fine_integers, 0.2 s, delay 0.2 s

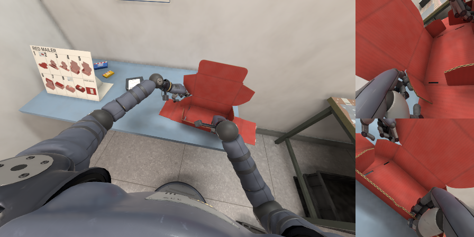R 471 -87 855, 5 1 -100, 100 -3 5, 0, tips 15 37 124, 20 49 124, 4 49 124, -11 47 119, -28 49 109. L 640 122 854, 15 -12 -98, -48 86 -17, 18, tips 17 -23 107, 17 -70 107, 6 -44 74, -10 -40 66, -22 -39 60. Base. Camera 119 18 1407, 56 14 -82, 24 -97 0
47086,-8659,85506,22375,21609,622,0,1505,3658,12360,2038,4903,12373,357,4898,12368,-1146,4688,11856,-2795,4921,10886,64002,12207,85423,-7701,29201,-2303,1813,1669,-2348,10676,1697,-6967,10717,601,-4355,7439,-1010,-4016,6644,-2160,-3923,5958,0,0,0

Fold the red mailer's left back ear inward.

46987,-8685,84894,22390,21665,457,0,2022,6835,10775,1924,3077,11388,413,4484,12158,-1114,4535,11726,-2788,4913,10884,63943,10094,85879,-7634,29220,-2287,1918,1703,-2308,10697,1697,-7168,10716,601,-4358,7452,-1012,-4020,6659,-2098,-3925,5883,-1,-6,-2
